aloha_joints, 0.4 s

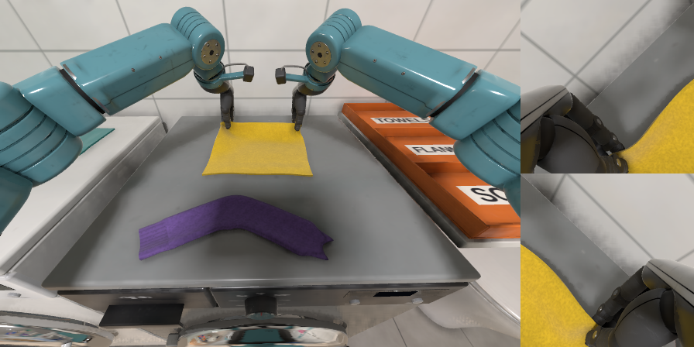R joints 125 18 -81 66 66 -80 48, 757 -107 46, 2 0 -100, 100 0 2, 1, tips 17 34 125, 21 49 125, 7 50 125. L joints 126 14 -81 60 66 -80 47, 765 92 48, 2 0 -100, -100 0 -2, 0, tips 15 -33 125, 21 -48 125, 3 -46 123. Torso joints 55. Base. Head 0 40. Camera 282 0 259, 76 0 -65, 0 -100 0
[2.193, 0.239, -1.415, 1.047, 1.160, -1.391, 0.813, 0.00, 0.015, -0.033, 0.125, 0.021, -0.048, 0.125, 0.003, -0.046, 0.123, 2.183, 0.311, -1.406, 1.145, 1.160, -1.401, 0.831, 0.01, 0.017, 0.034, 0.125, 0.021, 0.049, 0.125, 0.007, 0.050, 0.125, 0.055, 0.000, 0.000, 0.000, 0.000, 0.701]

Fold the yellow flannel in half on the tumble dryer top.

[2.229, 0.312, -1.398, 1.229, 1.137, -1.446, 0.907, 0.00, 0.020, -0.070, 0.108, 0.018, -0.026, 0.113, 0.005, -0.040, 0.119, 2.214, 0.383, -1.387, 1.322, 1.132, -1.448, 0.922, 0.00, 0.019, 0.070, 0.108, 0.019, 0.029, 0.114, 0.005, 0.038, 0.119, 0.055, 0.000, 0.000, 0.000, 0.002, 0.701]
